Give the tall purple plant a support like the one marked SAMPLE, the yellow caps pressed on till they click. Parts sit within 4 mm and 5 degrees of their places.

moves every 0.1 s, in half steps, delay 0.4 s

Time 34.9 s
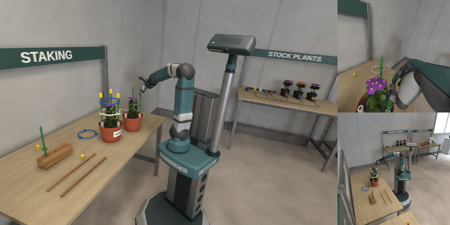C522 R452605594446584507507496600000t518535606i519556608m506537572e525539488

R503502500t501504498i501496498m500499501
R506496500t500499500i500500501m500500501
R520468497500504500500t500497500i500502500m500500499
R535438494500506500500t500495502i499504500m500501499
R530414485t499490500i498512499m500502500
R510410476500500500500t499493501i498512500
R475432457500490500500t499495501i499508500m500504502
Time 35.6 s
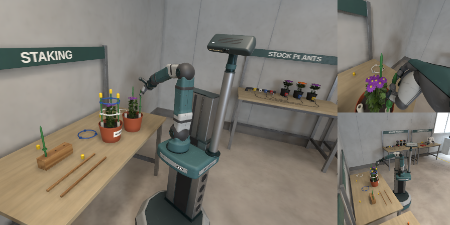C522 R452608594446584507507496600000t518535606i519556608m506537573e524539489

R443462435499480499500t500498500m500504502
R426482424497476500500m500504501
R421490421497476500500m500502501
R419494419499474501500
R418498418499474501500
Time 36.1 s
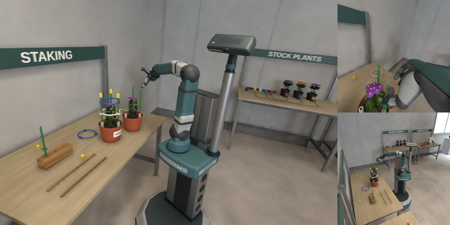C522 R455588588446584507507495600014t517525607i517569608m506539573e530539479

R416500417499472501500
R416500417497472500500
R418502415497474500500
R417502414499474501500
R417502414499474501500
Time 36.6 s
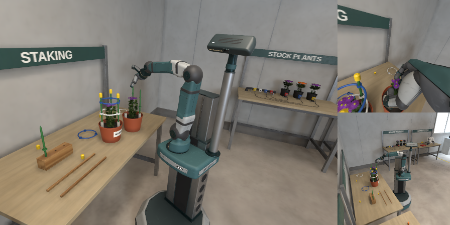C522 R436585567446584494484497599017t517524606i517570608m506543574e533540478

R417504414499474501500
R417508414499476501500
R418512412499476501500
R419518414497476500500
R419520414497478500500
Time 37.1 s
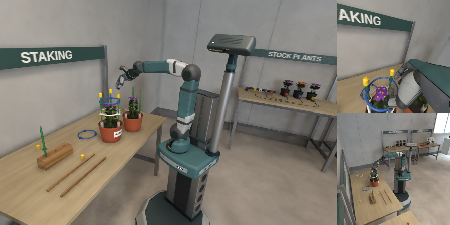C522 R416585546449584481461498592017t517524606i517570608m506543574e531539483

R421524415499480501500
R421530415499480501500
R422534417499480501500
R424538418499482501500
R426542418499484501500
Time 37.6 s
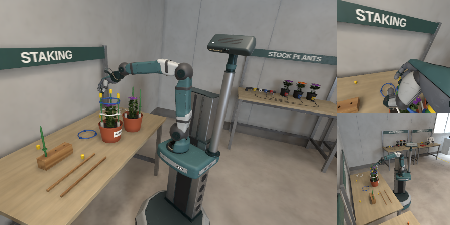C522 R398588526455584471444499583017t517524606i517570608m506543574e521539488

R429546421499484501500
R429550421500484500500
R429552424499486501500
R430554425499488501500
R430554425499488501500
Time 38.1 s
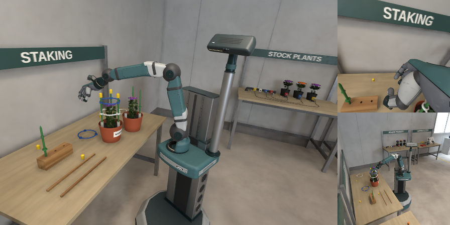C522 R378596505461584463431499572017t517524606i517570608m506543574e505542490

R432554424500488500500
R435552427500488500500
R444544440499492501500
R458534454499494501500
R476518473
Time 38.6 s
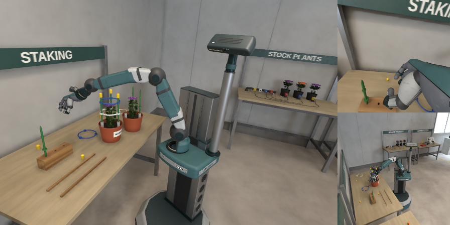C522 R358611484467584457421500561017t517524606i517570608m506543574e486549488

hold
hold
hold
hold
R493522487500498500500t499501500i500498499
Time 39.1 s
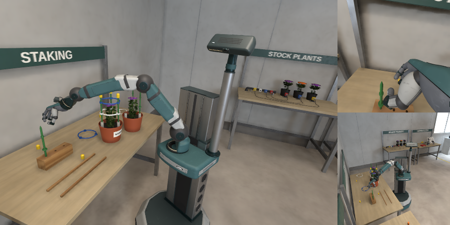C522 R345621470471584455417501555017t517524606i517570608m506543574e472558484

R485542476500496500500t500504499i501496498m500500498
R482546473500496500500t500501500i500499500m500501500
R486536477t500504499i500497499m500500499
R490528481500498503500t500499500i500500501m500500501
R492524486501498501500t500503499i500496499m500500499
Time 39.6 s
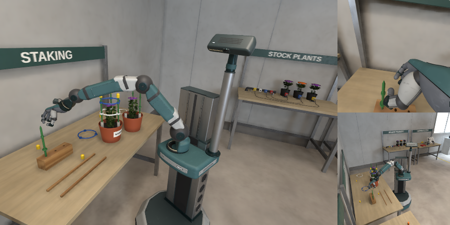C522 R344624468471584454416500554016t517525606i517569607m506543574e471559484

R496516493500498500500t500499500i500499500m500500501
R500504497t501504500i501496499m500500499
Rt500500501i500499500m500500501
Rt500503499i500497499m500500498
Rt500503500i500496501m500500501
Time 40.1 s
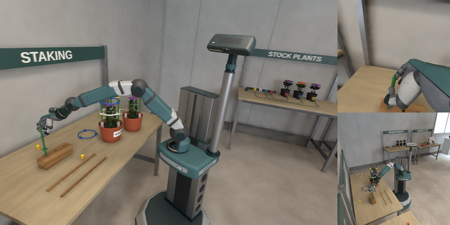C522 R341632463472584454415500552011t517528605i518565607m506543573e466563482

hold
R500500500t500503501i500496501
Rt500503500i500495500
Rt500503500i500495500
Rt500503500i500495500
Rt500498500i500499499
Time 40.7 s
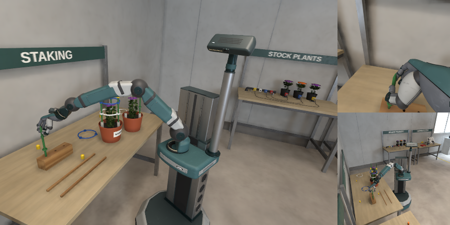C522 R341632463472584453415500552006t517531606i518561607m506543573e466564481

Rt501501499i501497498m500501499
Rt501505497i501494496m500500497
Rt501508496i501493496m500500497
Rm500500497
Rt501508496i502492496m499496499
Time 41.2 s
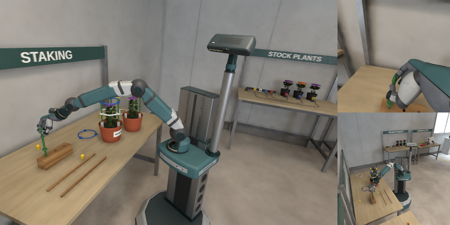C522 R341632463472584453415500552000t517534606i518556608m506543574e466564481

Rm499496499
hold
Rm500498501
hold
Rm500498502
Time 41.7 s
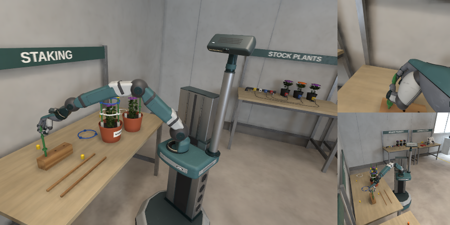C522 R341632463472584453415500552000t518535606i519556607m506543570e466564481

hold
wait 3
R500464500
R500430500
R500410503
R501412510500502500500
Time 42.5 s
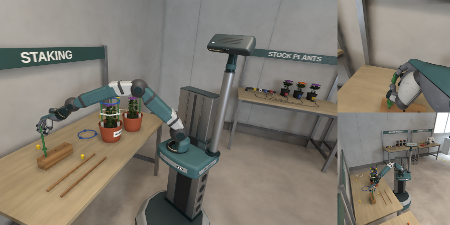C522 R341632463472584453415500552000t518535605i520555608m505537572e466564481

R506420535500506500500
R513430562500510500500
R517444584500512500500
R520456592500514500500
R521460599500516500500
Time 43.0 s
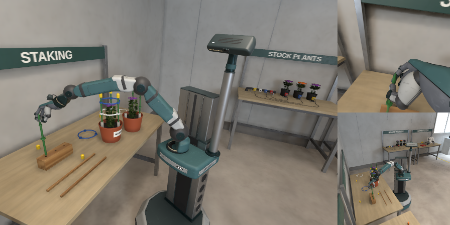C522 R341616464471584454415500552000t518535605i520556608m505537572e469560482

R521460602500516500500
R521462602501516499500
R524464602501516499500
R528466604500516500500
R532468602500518500500
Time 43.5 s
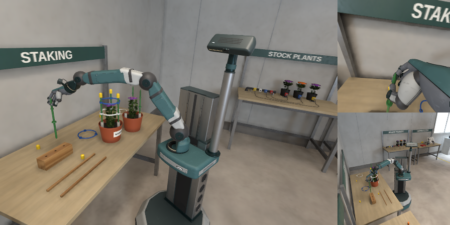C522 R345601485466584457422500562000t518535605i520556608m505537572e476555488

R535472602500518500500
R538476602500518500500
R544480603501518499500
R548484601501518499500
R549486600500518500500
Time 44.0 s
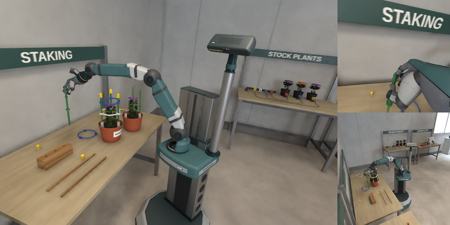C522 R353590515459584464434500575000t518535605i520556608m505537572e482552495

R552488600500518500500
R556492599500518500500
R561496597500518500500
R562498596501518499500
R564498594501518499500
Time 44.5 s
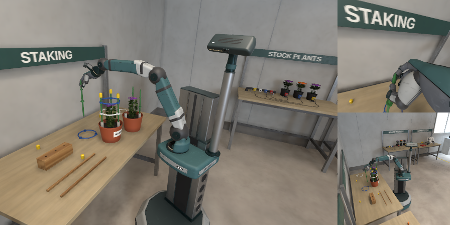C522 R363586539454584470446500584000t518535605i520556608m505537572e488549501

R566502592500520500500
R569502589500520500500
R576504585500518500500
R582508579501518499500
R591514565500518500500
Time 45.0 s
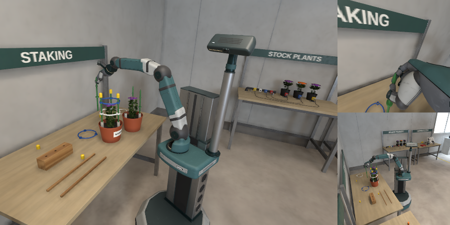C522 R380585567449584480462500593000t518535605i520556608m505537572e495547505

R598518550500518500500
R604522527500516500500
R603526509499514499500
R588526493500510497500
R562520487500506497500
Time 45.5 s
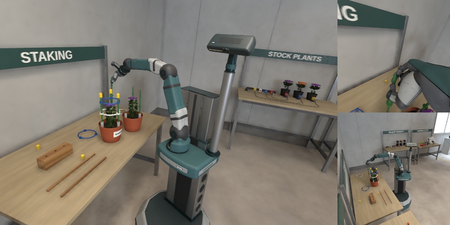C522 R399587586446584488478500597000t518535605i520556608m505537572e503545506

R533512491
hold
R501500501500500500500
hold
hold
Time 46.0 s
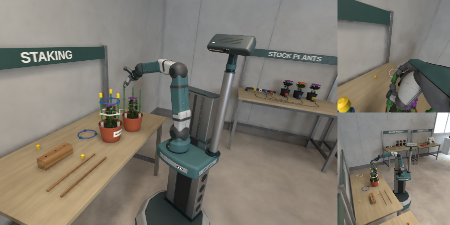C522 R423593587445584494489500599000t518535605i520556608m505537572e516540497

hold
R507506502501500499500
R511510503504498499500
hold
hold
hold
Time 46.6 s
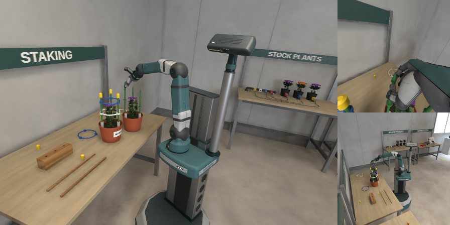C522 R423593587446584494489500599000t518535605i520556608m505537572e517540496

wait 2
R500502500
R500506500
R500510500
R500516500
R500528500
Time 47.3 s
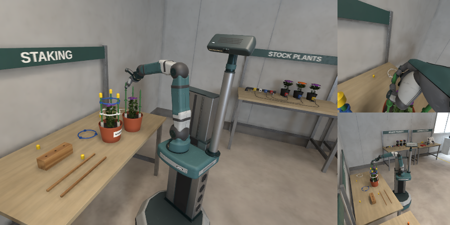C522 R425595587446584496489498599000t518535605i520556608m505537572e517540496

R500536500
R500540500
R501540501
R501532501
R500520500
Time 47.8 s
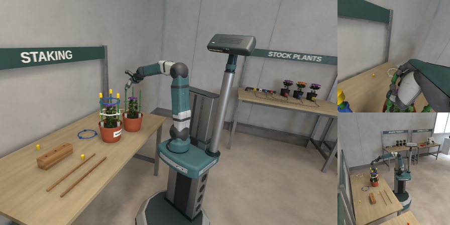C522 R425599587446584496489498599000t518535605i520556608m505537572e517540497

R500510500
hold
R500502500500500500500
R500502500
Rt501506497i501494496m500499501
